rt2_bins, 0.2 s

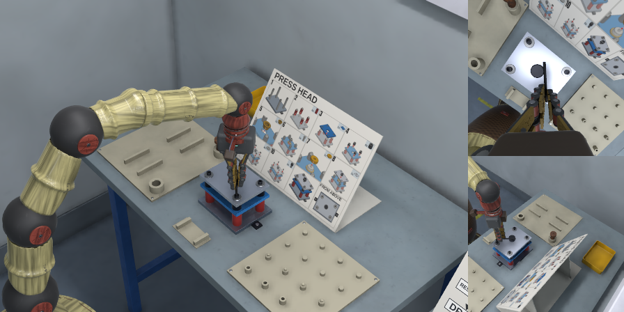R 614 -157 149, 5 3 -100, 48 -88 0, 5. Base. Camera -514 -1050 1470, 59 47 -65, 62 -79 -1

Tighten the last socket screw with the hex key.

0 129 124 128 129 129 76 255 128 128 128
